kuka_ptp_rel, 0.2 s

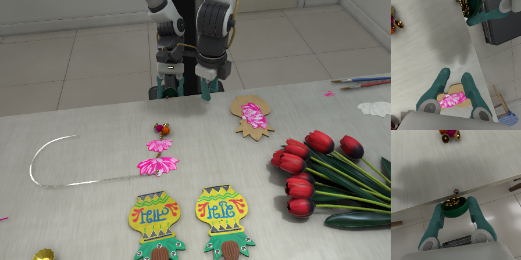R joints 6 71 24 112 33 -53 -36, 477 -93 737, 66 -13 -74, -9 -99 10, 41. L joints -6 71 22 61 -23 52 -101, 555 7 804, -3 -4 -100, -77 64 0, 22. Torso joints 662. Camera 1174 -99 1311, -69 7 -72, 14 99 -3

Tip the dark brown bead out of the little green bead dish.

R: PTP_REL {A1 0.96, A2 3.13, A3 -1.34, A4 0.80, A5 -10.40, A6 -6.99, A7 6.59}
R: GRIP(35.3)
L: PTP_REL {A1 -2.51, A2 -1.11, A3 -1.34, A4 1.56, A5 1.53, A6 -1.36, A7 9.03}
